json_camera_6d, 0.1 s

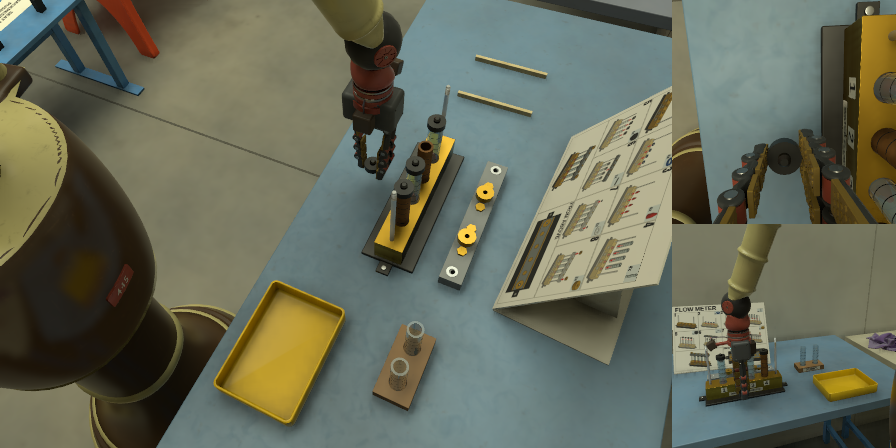R 69 -117 979, 6 52 85, 90 35 -27, 29. Camera 1668, -7 -51 -86
{"arm": {"position": [0.069, -0.117, 0.979], "rotation": [0.436, -0.782, 0.445, 0.898, 0.346, -0.272], "gripper": 0.029}}

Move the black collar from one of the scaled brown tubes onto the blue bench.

{"arm": {"position": [0.070, -0.102, 1.005], "rotation": [0.435, -0.790, 0.432, 0.897, 0.342, -0.279], "gripper": 0.045}}
